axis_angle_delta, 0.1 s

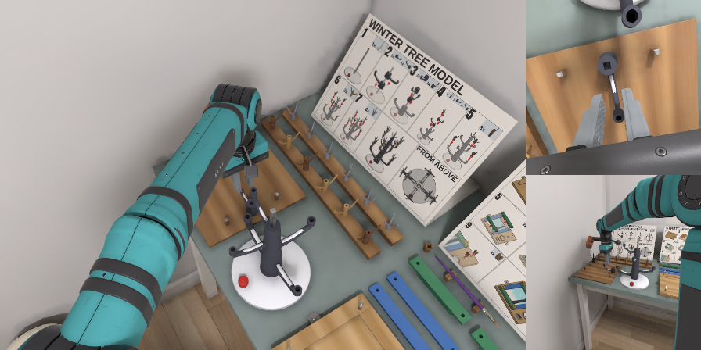R 654 -184 71, -8 -3 -100, -51 86 1, 21. Base. Camera 67 -217 925, 58 -1 -81, -2 -100 0

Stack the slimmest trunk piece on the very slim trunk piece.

position: 0.3 0.3 -0.4; rotation: -0.08 -0.95 -0.30 1.4
